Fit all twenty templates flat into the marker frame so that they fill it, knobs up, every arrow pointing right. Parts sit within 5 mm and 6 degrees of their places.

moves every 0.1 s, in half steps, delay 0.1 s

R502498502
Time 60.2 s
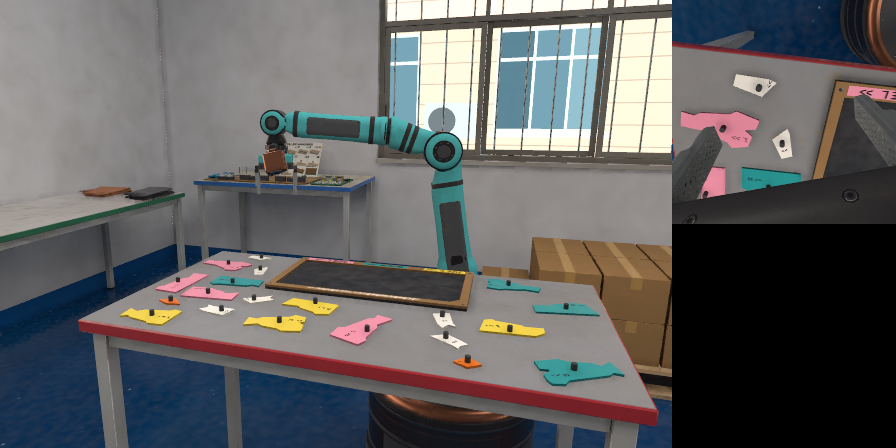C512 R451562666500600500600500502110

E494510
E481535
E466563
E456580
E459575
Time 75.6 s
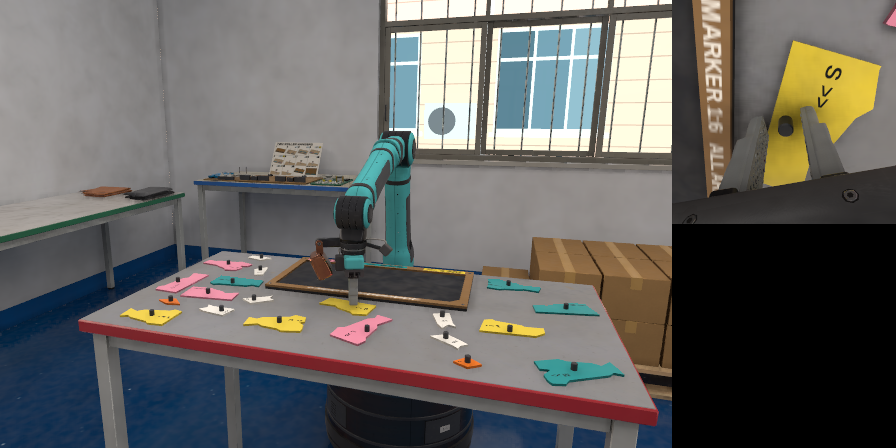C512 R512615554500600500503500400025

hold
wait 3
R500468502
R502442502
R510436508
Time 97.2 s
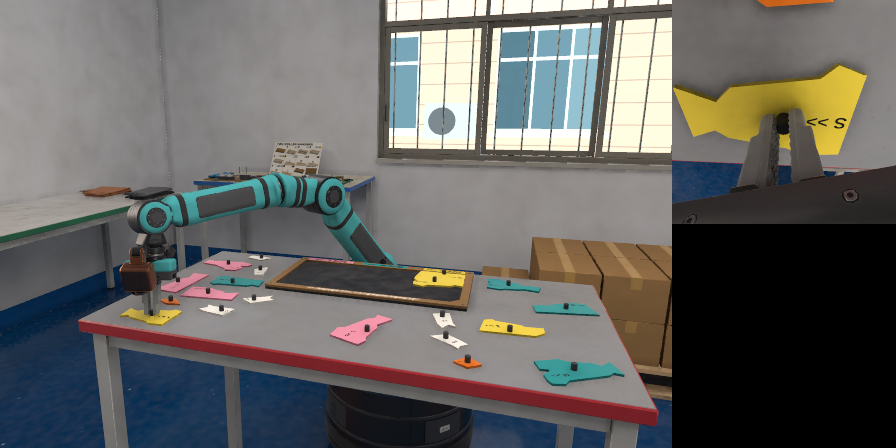C512 R389615534501599483600500503010

R502468502
R504442502
R516436504
R534452509
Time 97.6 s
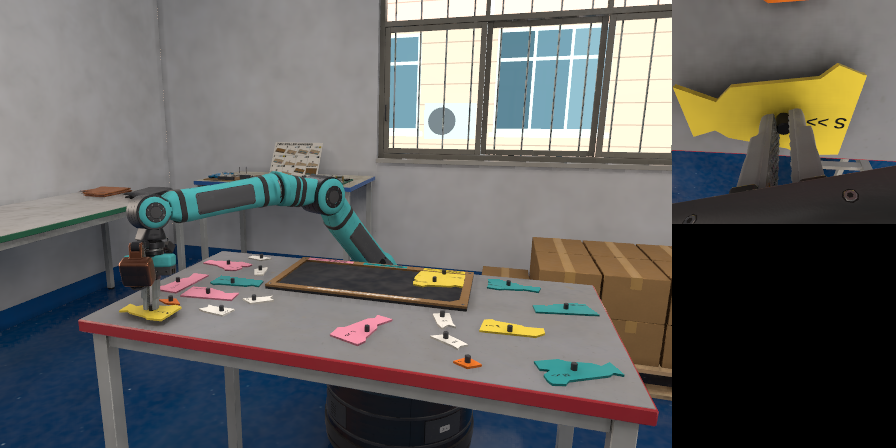C512 R389610534501599483600500503010

R576468516
R617474525
R655476532
R673478538
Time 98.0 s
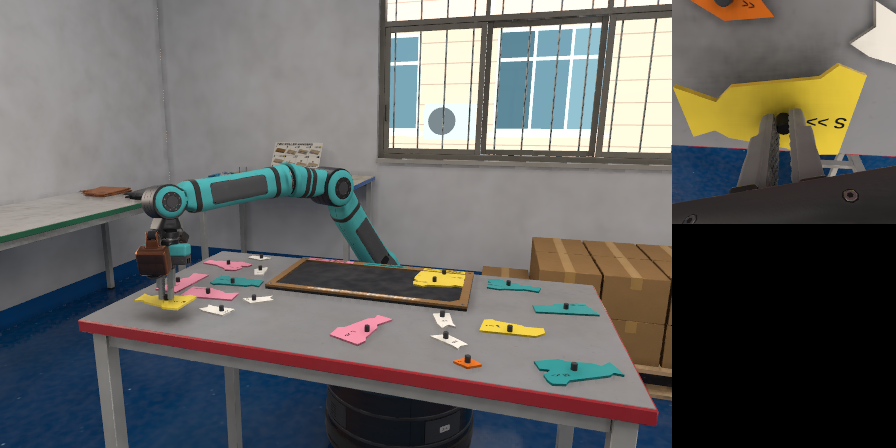C512 R401605536501599483600500502010

R681484539500502500500
R683488541
R683488540
R683490541
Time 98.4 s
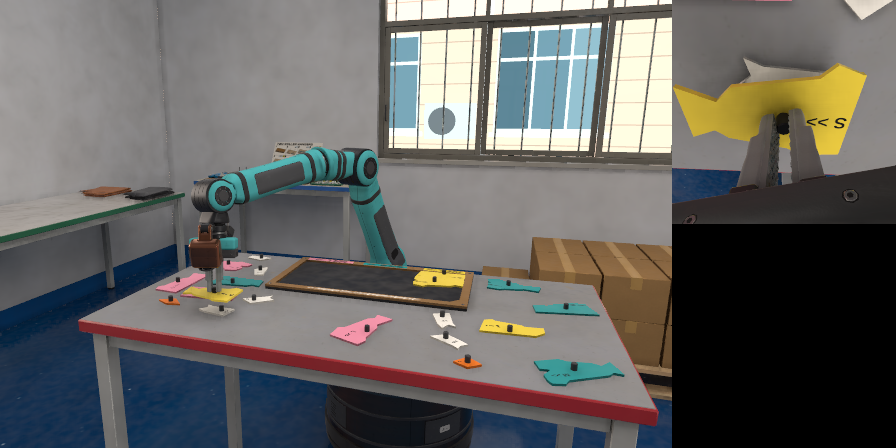C512 R430603542500599483600500502010

R683490541
R683492541
R685494541500502498500
R683494539
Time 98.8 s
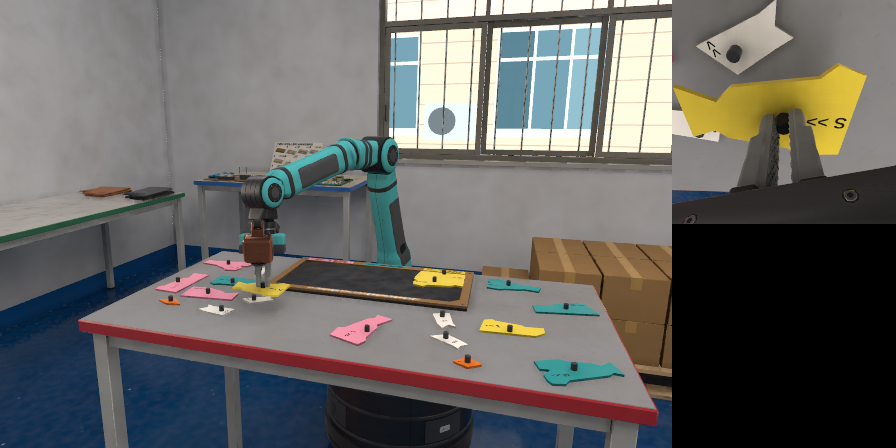C512 R459602548500599483600501501010

R684496538
R684496539
R684498539
R684498539
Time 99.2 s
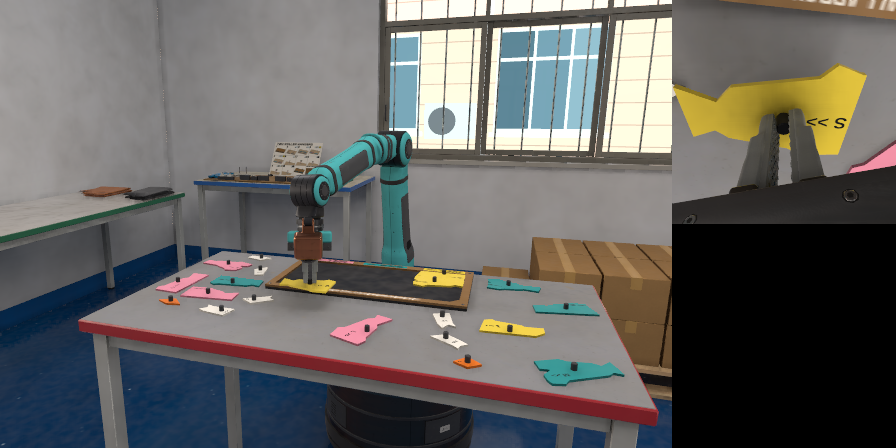C512 R488602554500599483600500500010

R684498539
R684500541500502498500
R684500539
R684502541
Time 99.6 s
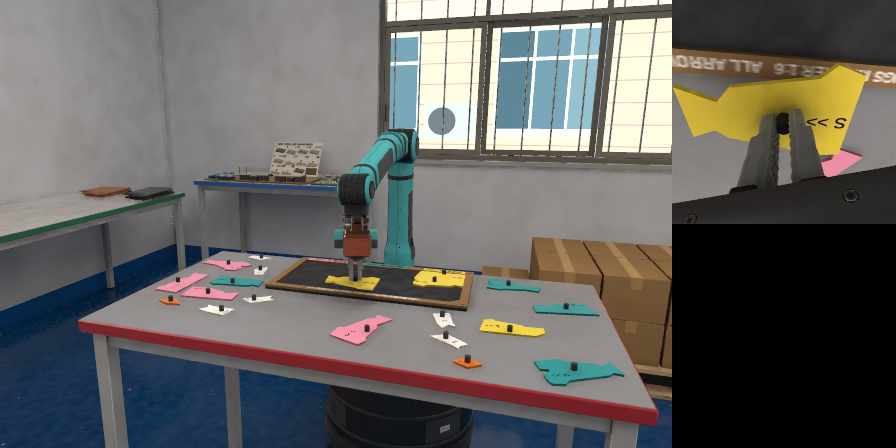C512 R517602561500599483600500500010

R682504540
R682506539
R674508537
R662508535
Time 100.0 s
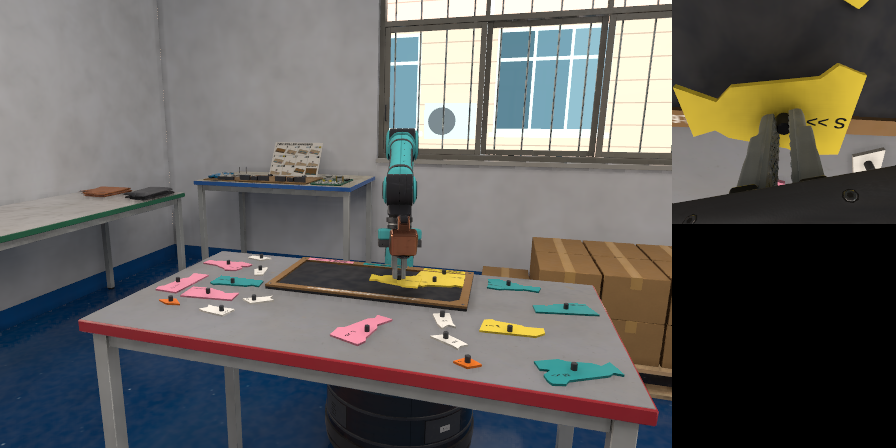C512 R546604567499598483600501499010

R636508529500502498500
R608510523
R572510515
R544508507
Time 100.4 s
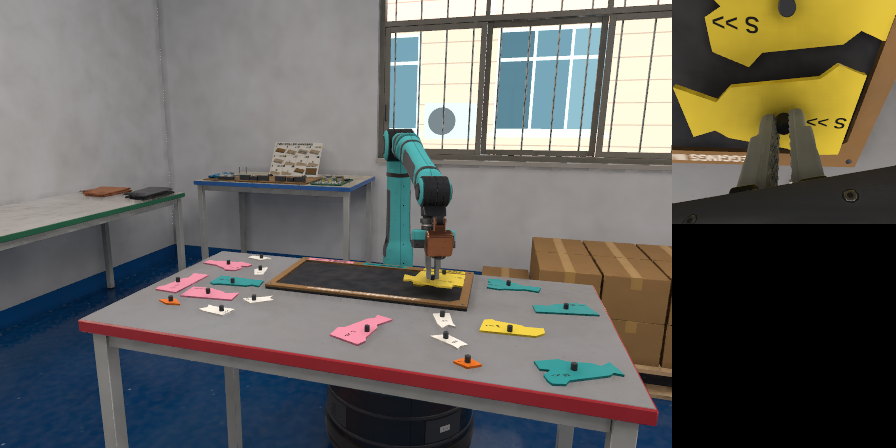C512 R568606571499599483600500499010

R520504504
hold
hold
R500498502
hold
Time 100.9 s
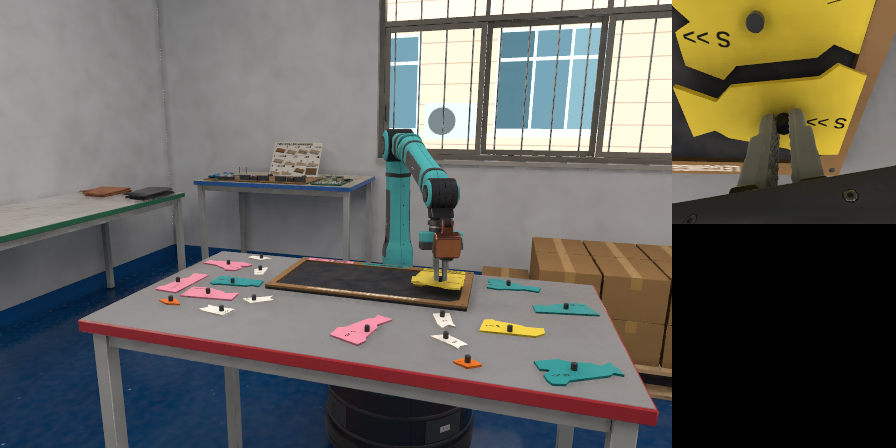C512 R572607572500599483600500499010

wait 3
R498498502
hold
hold
R498510502
R498522502500498500500
R498528502
R498524502
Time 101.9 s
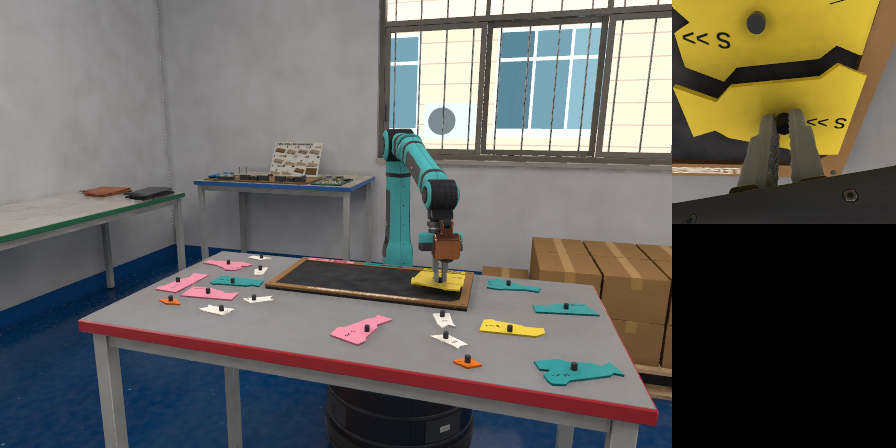C512 R571608572500599483600500499010

R500516502
R500510504
R504508508
R508504514
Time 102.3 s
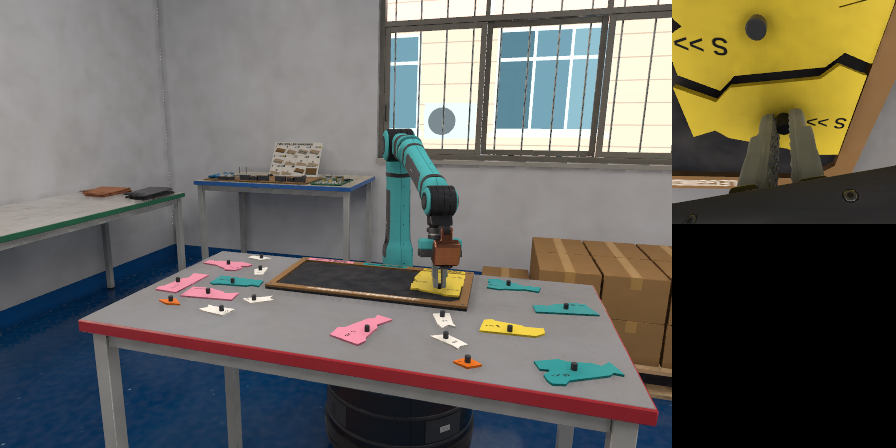C512 R571612572500599483600500499010

hold
hold
hold
R500498502
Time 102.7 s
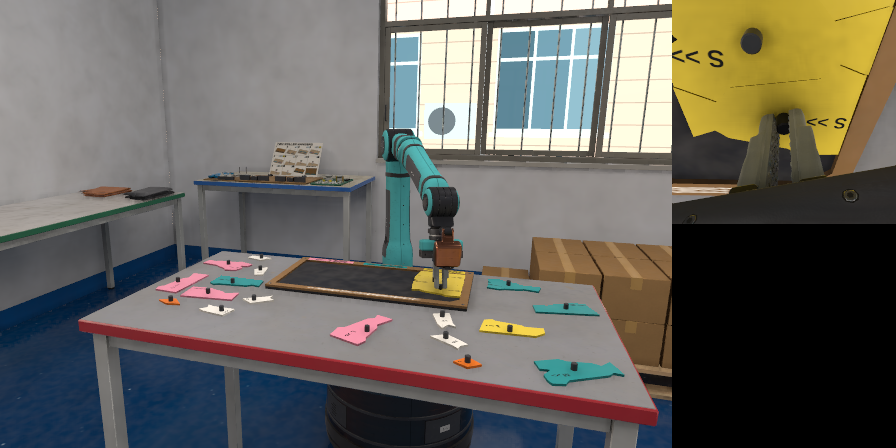C512 R572613573500599483600500499010

hold
hold
R500498502500500500518
hold
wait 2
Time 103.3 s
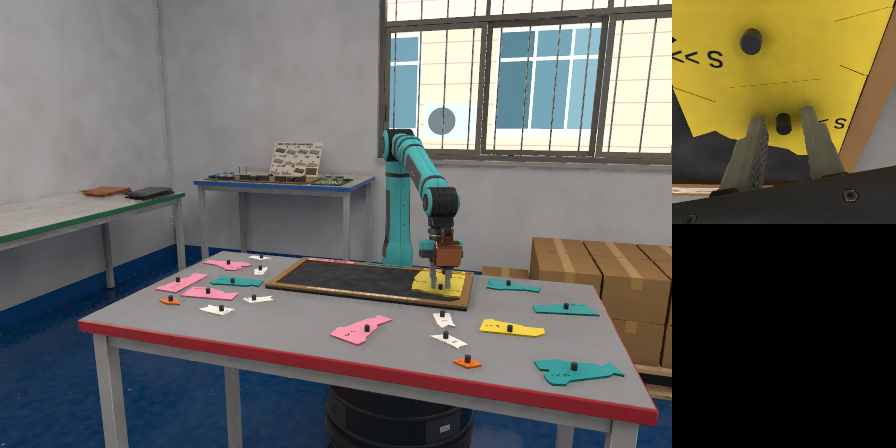C512 R572613573500599483600500499028

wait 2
R500478502
R500460500
R504456492
R510464478502502500500
R524474444504504500500
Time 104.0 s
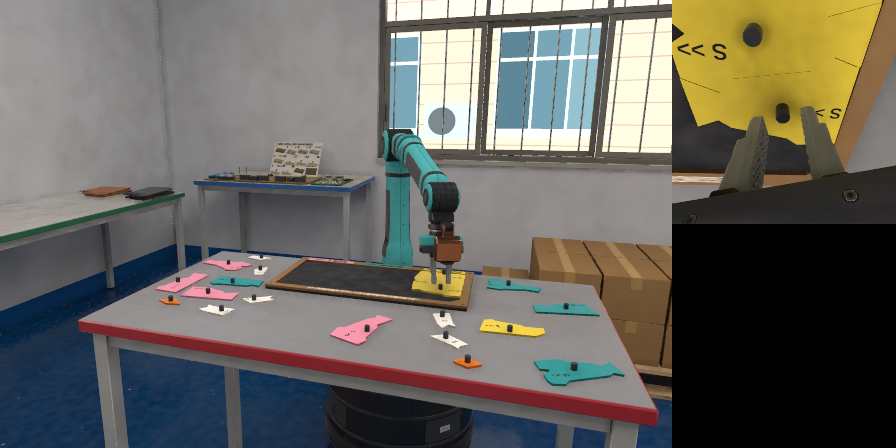C512 R572609573500599483600500499028

R535478412508506500500
R548482381510508500500
R555486367510508500500
R557490360510508500500
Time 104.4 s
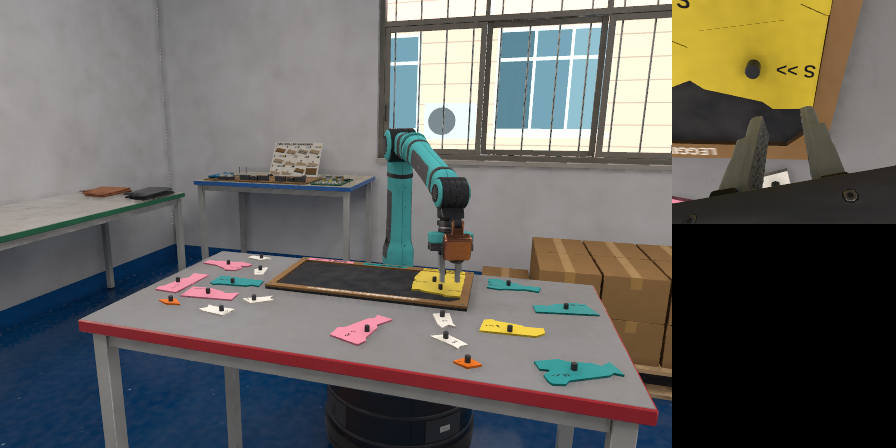C512 R577605561500599487600500497028

R557494359510508500500
R558498358510510499500
R558502360510510499500
R555506365510510497500
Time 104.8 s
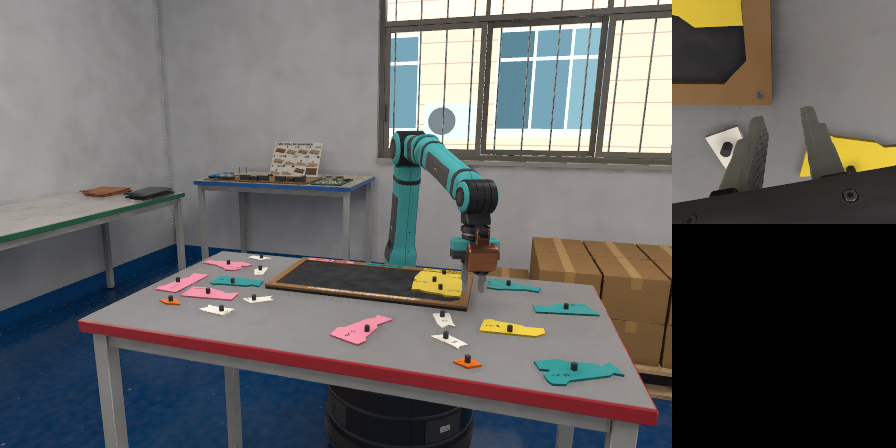C512 R586604539499600493600500492028

R550508377510508497500
R541510397508506497500
R532510419506504499500
R521510447
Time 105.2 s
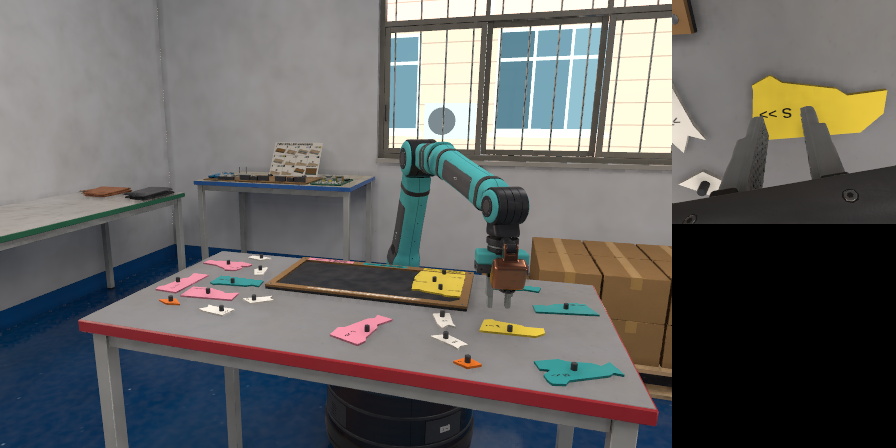C512 R595605518500600499599500487028

R514510470502502500500
R506506485
hold
hold
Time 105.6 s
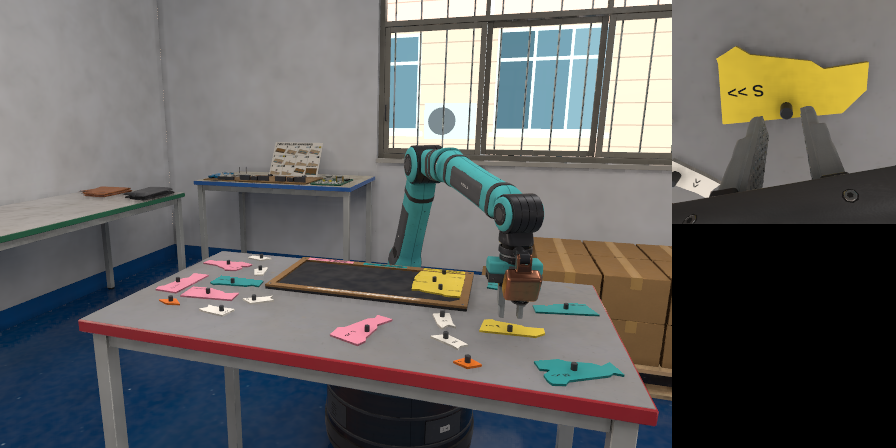C512 R598607510500600501599500486028

hold
hold
R498518502
R500536502
R500544502
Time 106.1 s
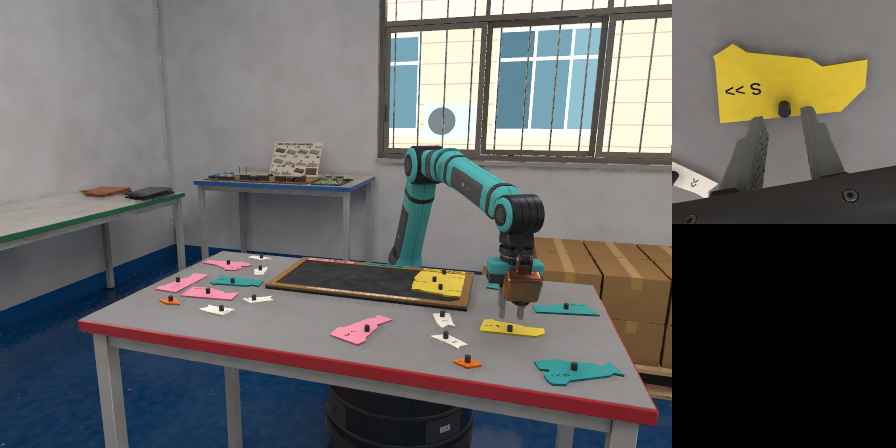C512 R598608510500600500599500485028

R500536502
R499522504
hold
hold
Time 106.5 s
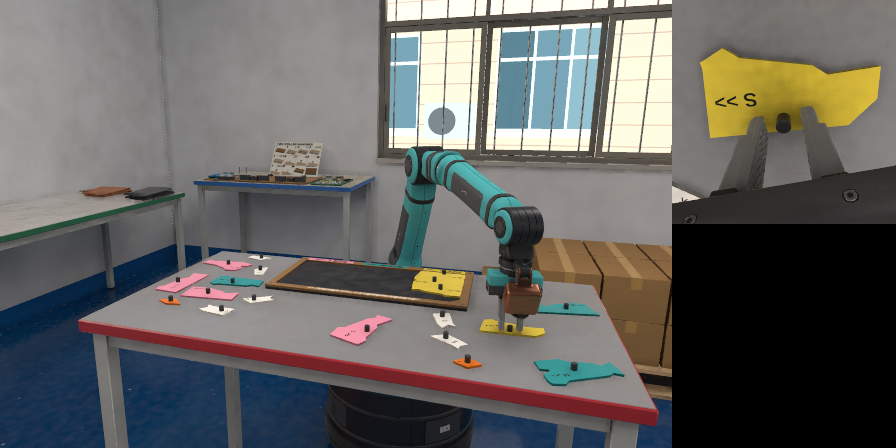C512 R598615510500600501599500485028

hold
R498496502500500500472
hold
hold
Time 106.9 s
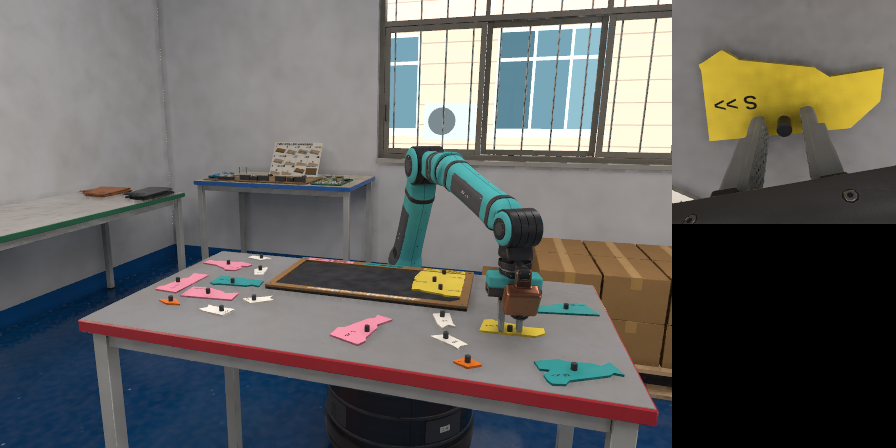C512 R598615510500600501599500485018

hold
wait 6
R498466502
R496442503
R492434511
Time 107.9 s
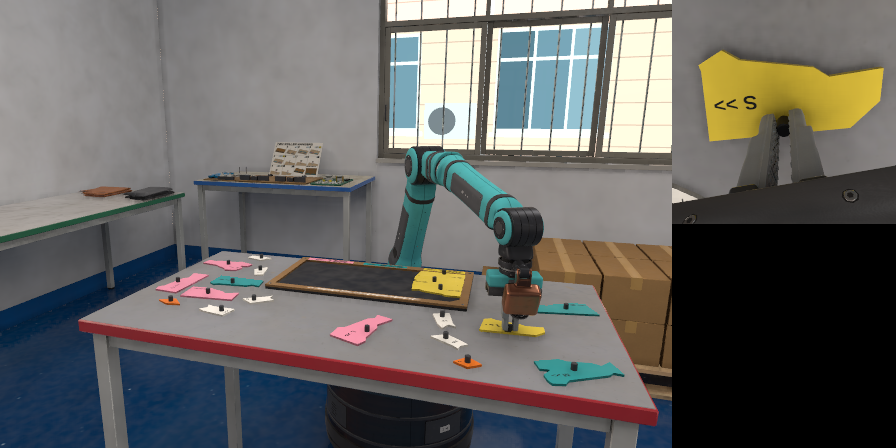C512 R598613510500600501599500485011

R481450525
R459468554500502500500
R436474584500504500500
R415478612
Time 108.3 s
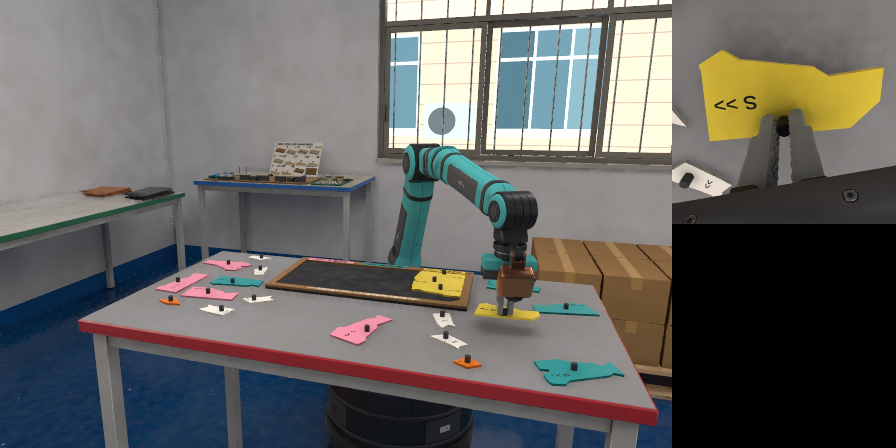C512 R594606515500600501599500485011

R404482624500504500500
R399490630500504500500
R398496630500506500500
R402502626
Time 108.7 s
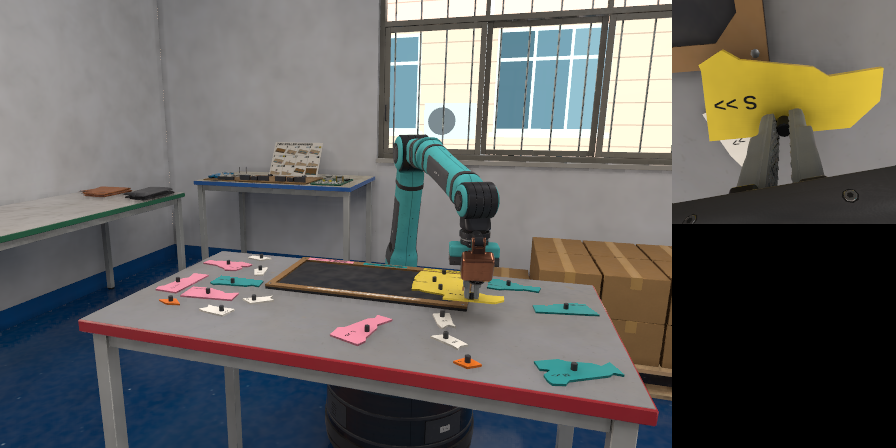C512 R579604534500600500598500483011

R410504618500504500500
R425508600500504502500
R440508579
R460510553
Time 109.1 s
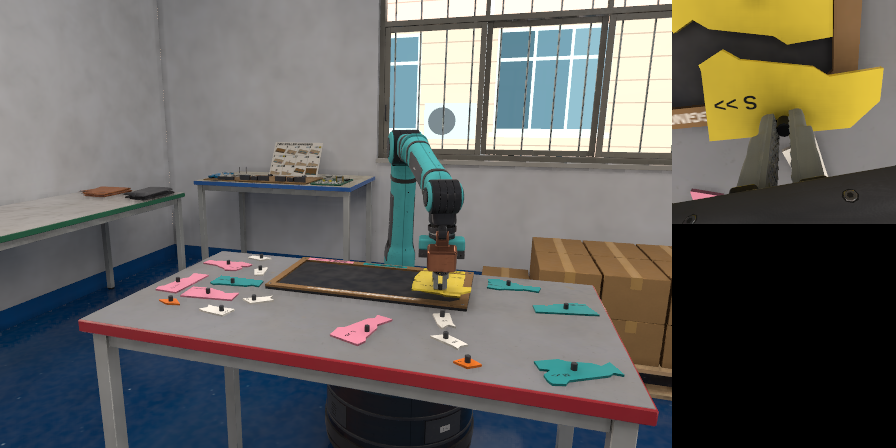C512 R566605552501600500598499480011

R476510533
R489508517
hold
R496502503
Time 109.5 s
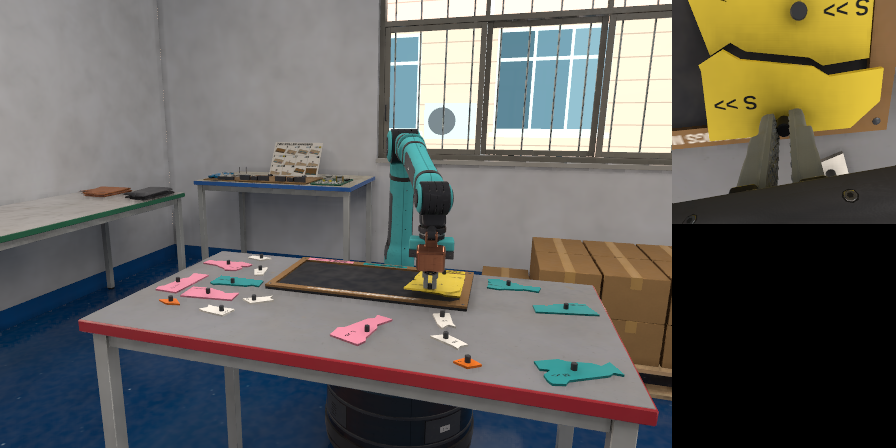C512 R562607557500600500598500480011

R498500502
hold
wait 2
R500508502
R501520504
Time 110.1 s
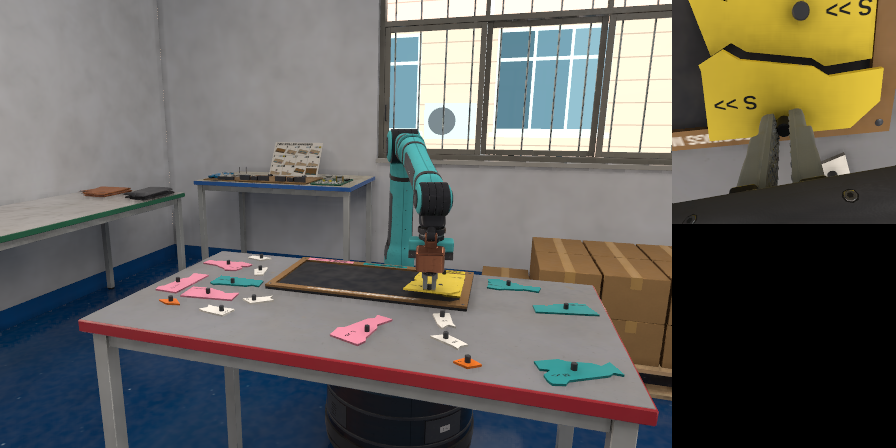C512 R561607557500600500598500480011

R501526504
R500524502
R498516502
R498512502
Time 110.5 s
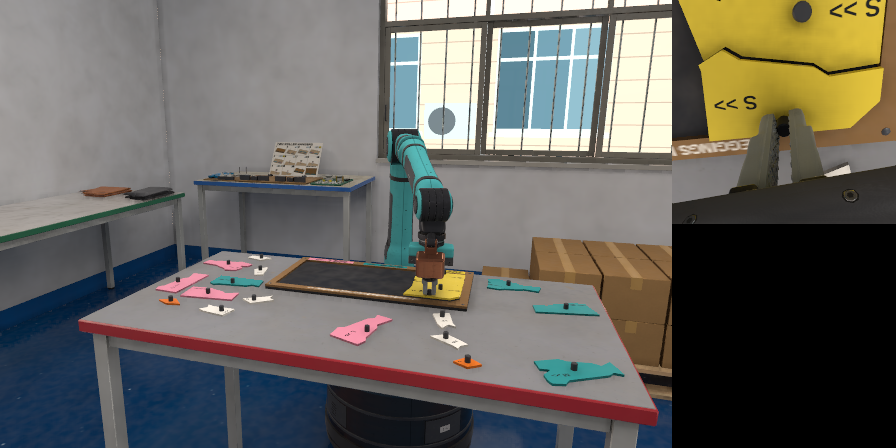C512 R562611557500600500598500480011

R500506502
R500504502
hold
hold
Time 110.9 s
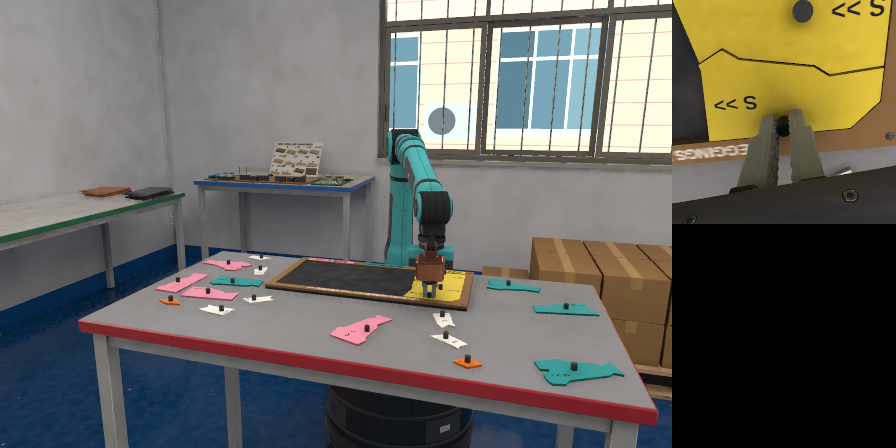C512 R562613557500600500598500480011

hold
R500498502500500500518
hold
hold
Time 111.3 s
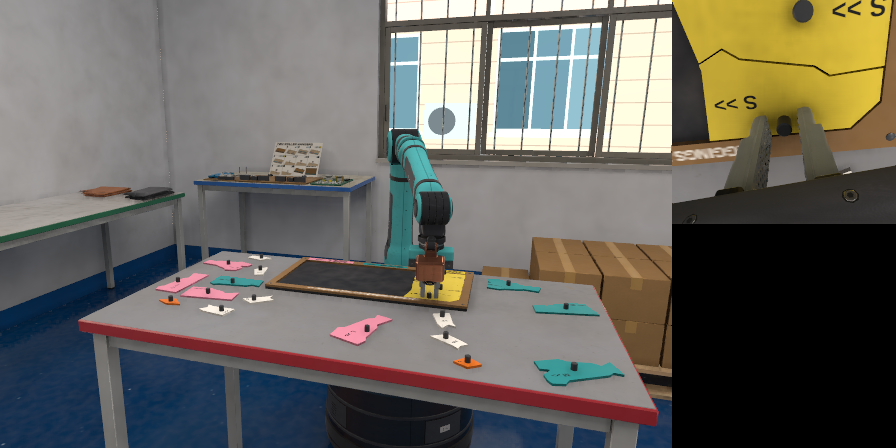C512 R562613557500600500598500480029

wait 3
R498478502
R500460500
R501456485
R503464467500502498500
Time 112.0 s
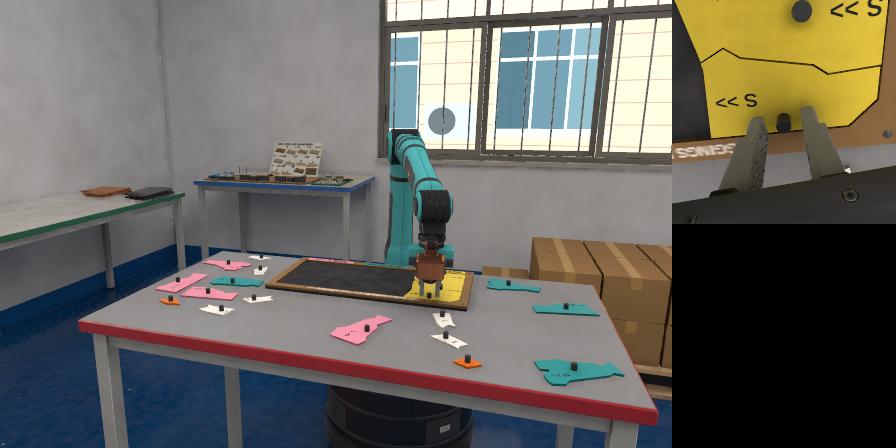C512 R562611557500600500598500480029

R507478425
R512486391500504500500
R513494381500504500500
R513502391
